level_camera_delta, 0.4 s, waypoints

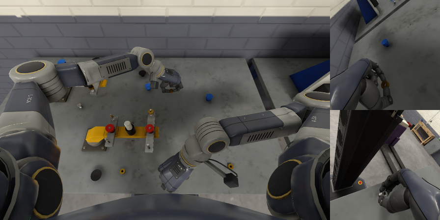R 32 532 31, 0 100 0, -77 0 -64, 7, tips 15 35 124, 23 59 125, 6 56 125, -10 43 56, -22 42 51. L 32 553 419, 0 100 0, -98 0 -18, 7, tips 18 -30 107, 19 -59 108, 6 -45 63, -10 -43 56, -22 -42 51. Base. Head 0 60. Camera 595, 0 87 50, 100 0 0

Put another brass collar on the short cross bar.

R468398536499523503493t500507498i499496499m500496498r500500500l500500500 L439419452500500499493t500498498i501505498m500500500r500500500l500500500
